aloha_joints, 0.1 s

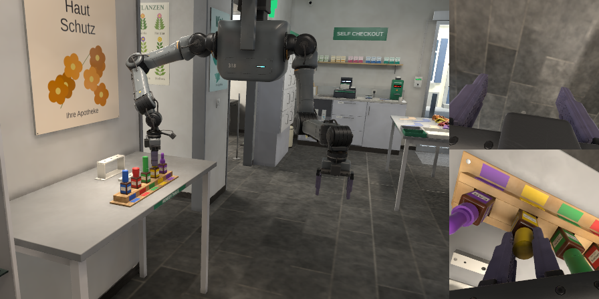R joints 7 76 -54 114 -51 -30 168, 242 -396 987, 0 0 -100, 84 54 0, 25. L joints 11 4 22 87 -1 -98 -22, 465 420 1026, 0 0 -100, 0 -100 0, 94. Torso joints 695. Base. Camera 1745 386 1473, -93 -27 -24, -29 96 3
[0.184, 0.073, 0.386, 1.521, -0.017, -1.718, -0.376, 1.00, 0.130, 1.322, -0.941, 1.982, -0.890, -0.531, 2.930, 0.26, 0.695, 0.000, 0.000, 0.000]

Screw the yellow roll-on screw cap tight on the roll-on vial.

[0.184, 0.073, 0.386, 1.521, -0.017, -1.719, -0.376, 1.00, 0.128, 1.325, -0.941, 1.982, -0.885, -0.525, 2.934, 0.00, 0.695, 0.000, 0.000, 0.000]
